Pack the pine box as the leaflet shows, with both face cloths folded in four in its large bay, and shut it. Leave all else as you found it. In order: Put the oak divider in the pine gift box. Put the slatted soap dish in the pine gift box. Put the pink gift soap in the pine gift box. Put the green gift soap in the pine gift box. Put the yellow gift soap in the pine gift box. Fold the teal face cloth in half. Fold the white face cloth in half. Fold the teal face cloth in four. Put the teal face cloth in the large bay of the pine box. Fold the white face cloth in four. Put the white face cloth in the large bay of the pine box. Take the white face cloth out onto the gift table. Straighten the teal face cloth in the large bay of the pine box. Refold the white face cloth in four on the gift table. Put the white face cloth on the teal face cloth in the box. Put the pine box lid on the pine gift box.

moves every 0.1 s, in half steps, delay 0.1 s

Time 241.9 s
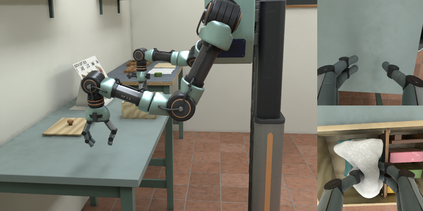C514 R474617776500600500514500599017t500484643i512518646m488518646e547559745 L442618594503598517599499488050t500534646i512467647m488467647e517579574

R499496486494500502500
R501496484494500502500t500517493
R500496487496500501500
R502496489496500501500
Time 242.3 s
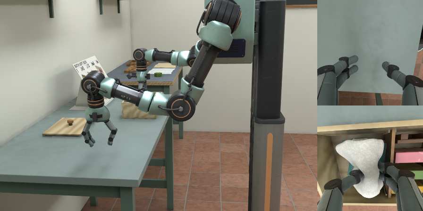C514 R474617773499600496514505599017t500484644i512518646m488518646e548559745 L442618594503598517599499488050t500534646i512467647m488467647e517579574

R500500487493500500500t500516493
R502502489493500500500t500514494i500487495m500487495
R499500488494500502500t500511496i500489497m500489497
R500498490t500510497i500490497m500490497
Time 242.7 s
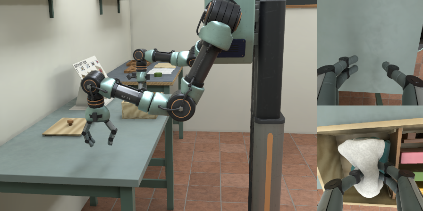C514 R473617771499600491514509599017t500484644i512518646m488518646e547560745 L442618594503598517599499488050t500534646i512467647m488467647e517579574

R501498492t500507498i500493498m500493498
R502496493t500500499i500499499m500499499
R502496493t500496501i500503500m500503500
Rt500495501i500504500m500504500
